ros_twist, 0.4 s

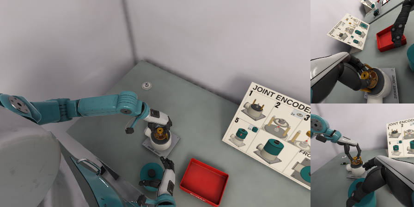R 286 30 125, -13 78 -62, 99 17 0, 96, tips 15 -12 123, 21 106 124, 5 106 126. L 416 153 114, 0 0 -100, -84 55 0, 21, tips 16 -27 124, 24 -64 125, 6 -64 125. Base. Camera 189 -201 893, 31 50 -81, 79 -61 -7

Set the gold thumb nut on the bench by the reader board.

right_twist: {linear: {x: 0.000, y: 0.000, z: 0.000}, angular: {x: 0.00, y: 0.00, z: 0.00}}
right_gripper: {position: 0.096}
right_thumb: {thumb_x: 0.000, thumb_y: 0.000, thumb_z: 0.000}
right_index: {index_x: 0.000, index_y: 0.000, index_z: 0.000}
right_middle: {middle_x: 0.000, middle_y: 0.000, middle_z: 0.000}
left_twist: {linear: {x: 0.000, y: 0.000, z: 0.000}, angular: {x: 0.00, y: 0.01, z: 1.64}}
left_gripper: {position: 0.004}
left_thumb: {thumb_x: 0.002, thumb_y: -0.032, thumb_z: -0.012}
left_index: {index_x: -0.002, index_y: 0.021, index_z: -0.005}
left_middle: {middle_x: -0.002, middle_y: 0.021, middle_z: -0.006}
cmd_vel: {linear: {x: 0.000, y: 0.000}, angular: {z: 0.000}}
